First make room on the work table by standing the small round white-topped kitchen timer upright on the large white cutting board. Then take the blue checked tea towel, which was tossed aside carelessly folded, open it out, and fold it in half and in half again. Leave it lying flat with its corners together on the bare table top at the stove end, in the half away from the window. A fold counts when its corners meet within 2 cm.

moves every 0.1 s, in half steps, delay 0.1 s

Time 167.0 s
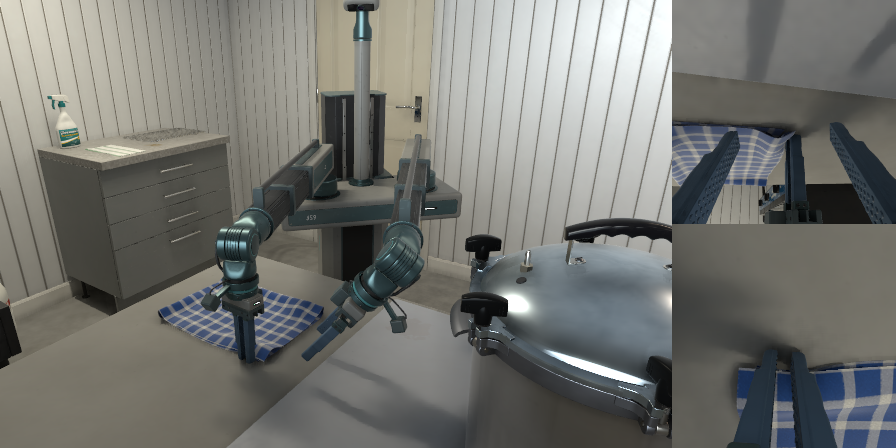C520 R454647452504600492420508560012e455584482 L487633446439577519471500404076e528584460

R505484490483502468500 L456496533500516500500
R503476492483502468497 L456496535500516500482
R501472492485502468500 L456494535500518500500
R503468492485502468500 L458494534500518500490
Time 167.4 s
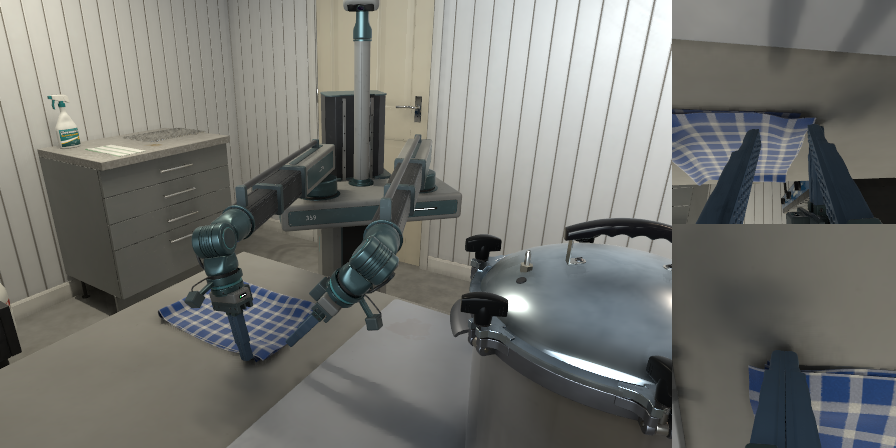C520 R455644449526594480426533559000e443584487 L477633453442577526459500409036e518584462

R503464490485502470500 L456496533500516500500
R503462492485502470500 L458496534498516500500
R503464494486502476500 L467496529500514500500
R502470496490500483500 L478494520500510500500
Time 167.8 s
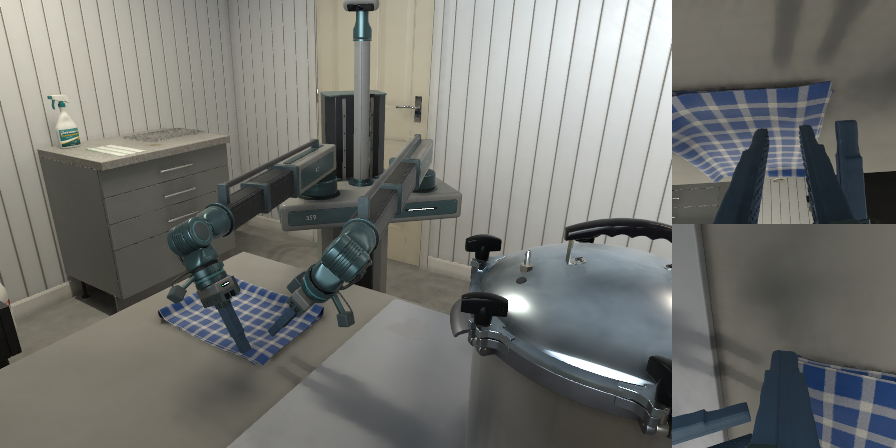C520 R455636447548582469438556554000e434584490 L466633461446577534447500415026e508584464

R500482498495500489500 L489494511
hold
hold
hold
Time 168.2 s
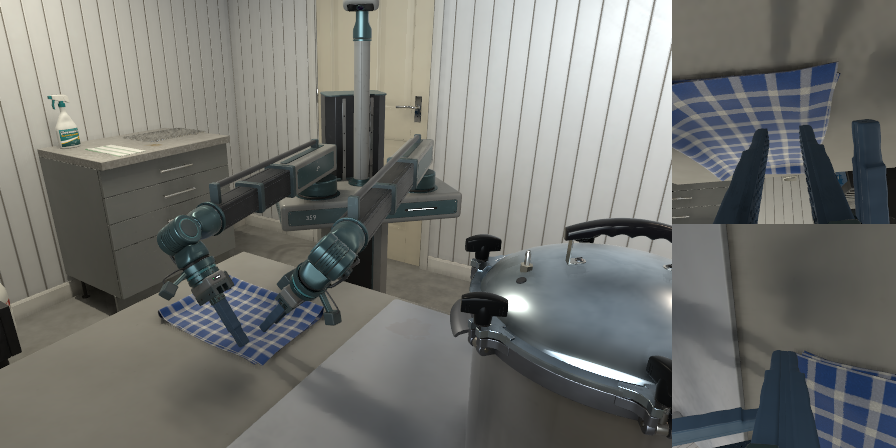C520 R455634446551580468440560553000e432584491 L465633462447577535445500416026e506584465

R502500502 L502500502
R502514502e502518500 L502514502e500518498
R502530502e502534500 L502530500e500534498
R502542502e502542498 L502540500e498542500
R502540502e502544500 L502540502e500544500
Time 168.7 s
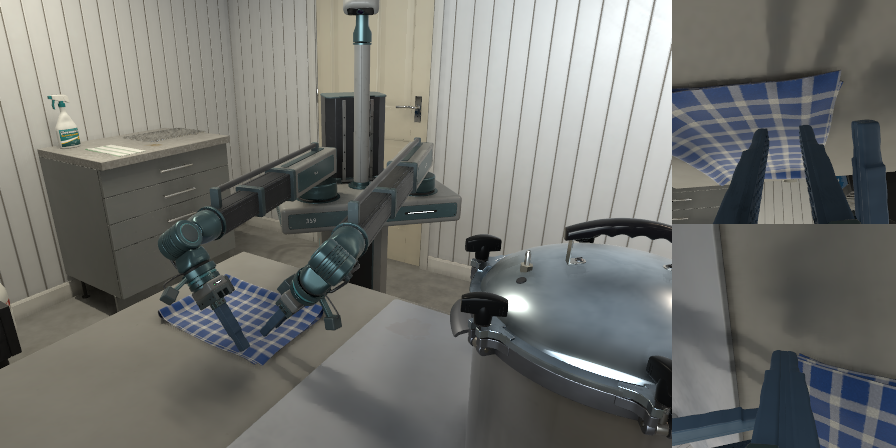C520 R455640446551580468440560553000e432591491 L465638462447577535445500416026e506591464

R502530502e500536500 L502530502e500536500
R500514502e500518500 L500514502e500518498
hold
hold
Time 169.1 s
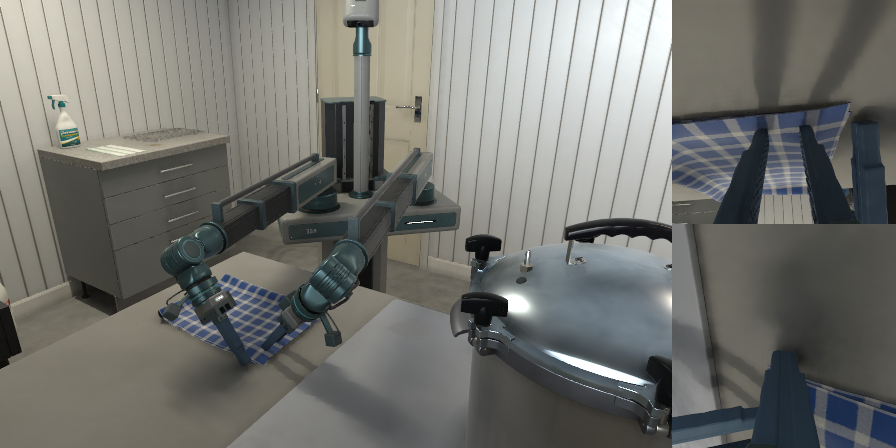C520 R455645446552579467441561553000e432596491 L465644462447577535445500416026e506596464

R503498506
R507496513500500502500 L502494502
R512496521
R516496524500500500500 L504494502500500502500
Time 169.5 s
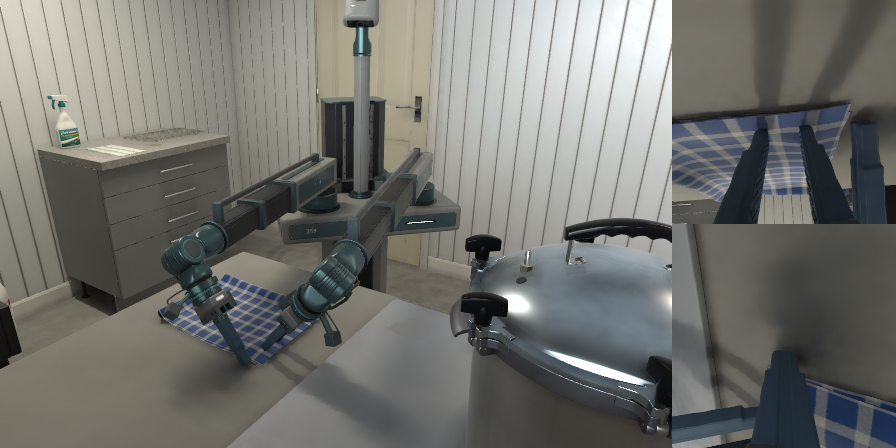C520 R456645448551579467440560553000e433595493 L465644462447577535445500416026e506595465

R512496519
R510496515
hold
hold
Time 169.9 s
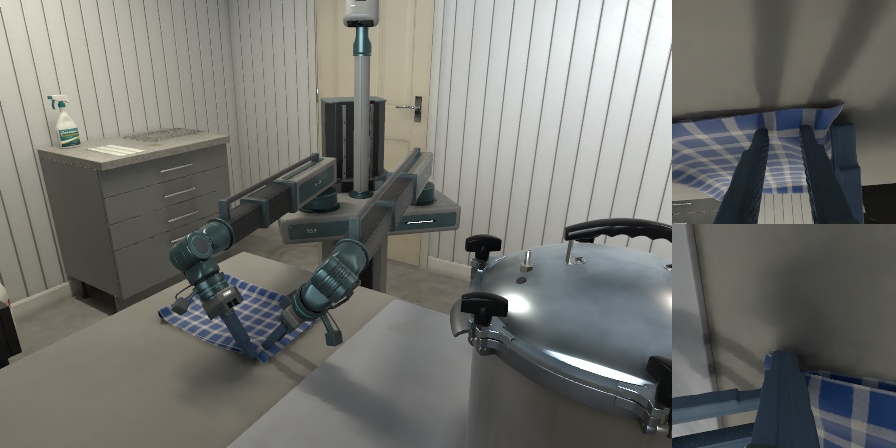C520 R458645451551579467440560553000e435595496 L465644462446577535445500416026e507595465

R500496502498500500500
hold
hold
R502496502
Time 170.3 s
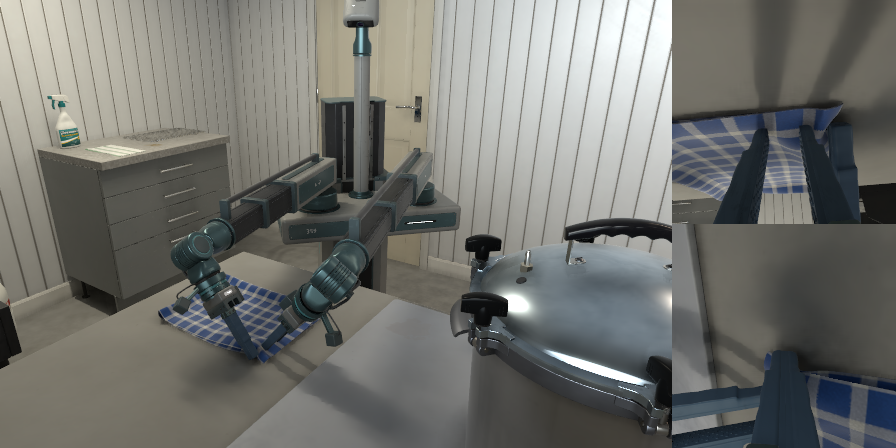C520 R458645451551579466440561552000e435595496 L465644462446577535445500416026e507595465

hold
L500496500
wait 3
L502488502504500504500
L502478502507500509490
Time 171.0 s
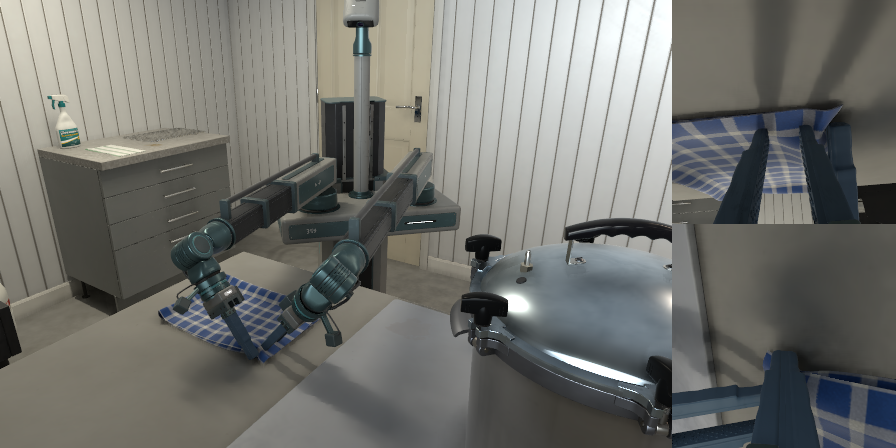C520 R458645451551579466440561552000e435595496 L465643462444575536445500416026e507595464

L498474500509494511489
L494476495509488509480
L489484489508480505500
L486490482506474501476
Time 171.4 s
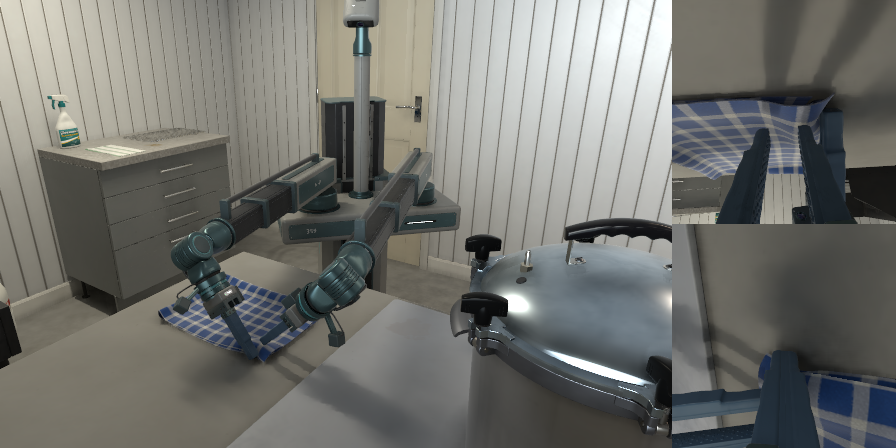C520 R458645451551579466440561552000e435595496 L463640460437570535453502412010e510595463

L488494485504476498500
L491496489504480498500
L495496493502488500500
hold
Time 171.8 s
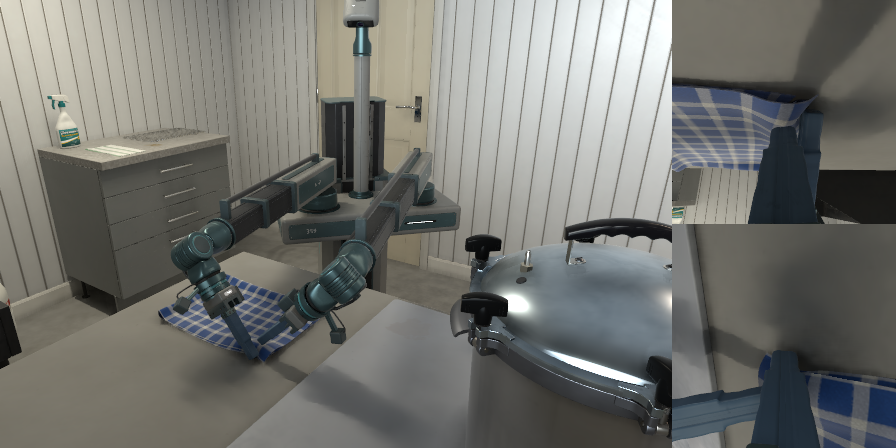C520 R458645451551579466440561552000e435595496 L461639457434569528466506406000e510595464

hold
L502496502500500500500
hold
L502502504498500496500
L502508504497500494500
L499514506495502489500
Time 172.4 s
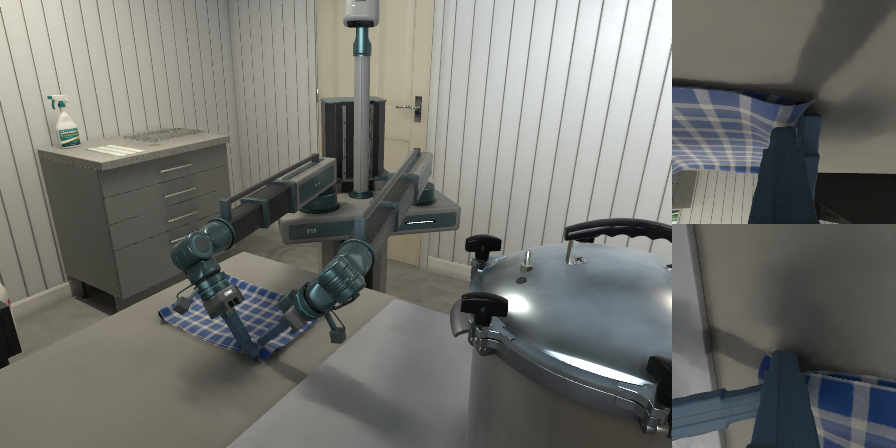C520 R458645451551579466440561552000e435595496 L461641458435571527467505406000e509595465

L501518506496502485500
L501516506495500487500
L502510504495500491500
hold
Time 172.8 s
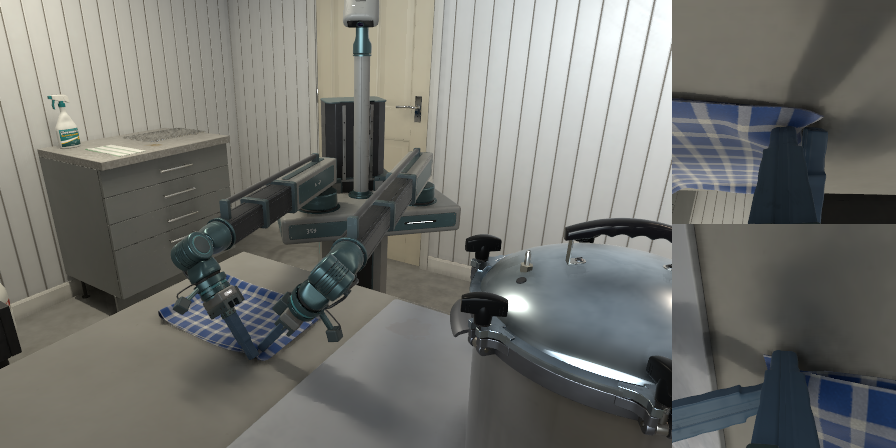C520 R458645451551579466440561552000e435595496 L461645459443578525467505406000e505595467

hold
hold
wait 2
L502498504502500498514
L501498506504502498516
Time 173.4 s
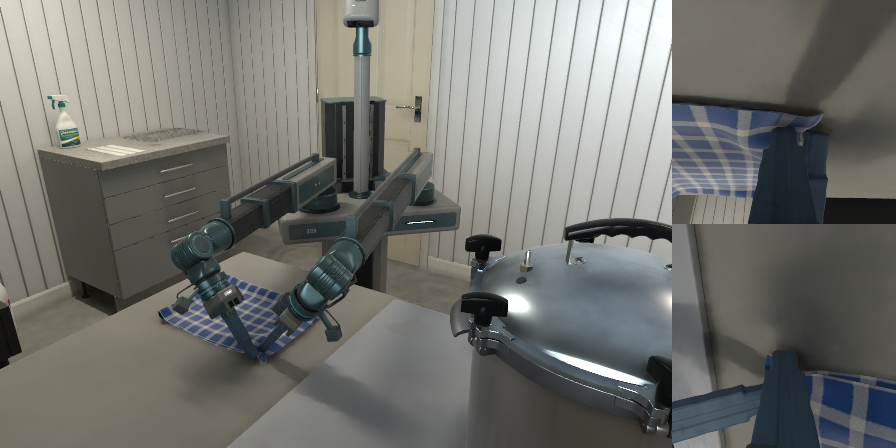C520 R458645451551579466440561552000e435595496 L461645459443578525467506406000e505595467

L501496508504502498500
L503496508506502497529
L505496511504504498500
L505496511500506500518
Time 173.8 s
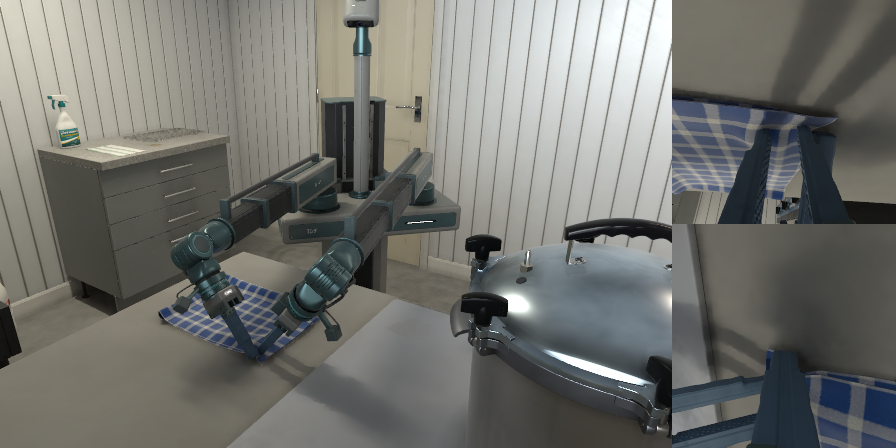C520 R458645451551579466440561552000e435595496 L462645460445578529465510407029e504595466

L505498511
L505498511498504500513
L506498515498506502500
L507498511498506502514
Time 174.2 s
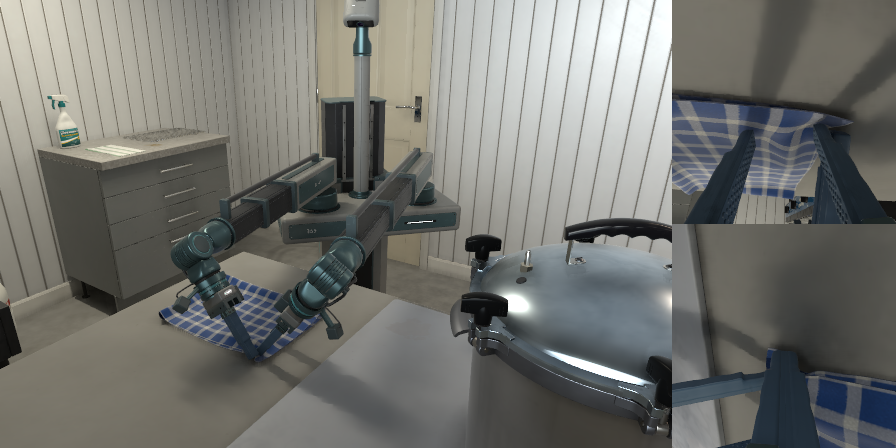C520 R458645451551579466440561552000e435595496 L463644463445578531460508409058e505595468

L506498515498506502500
L507498513496504502514
L506498515
L507498513498502500500
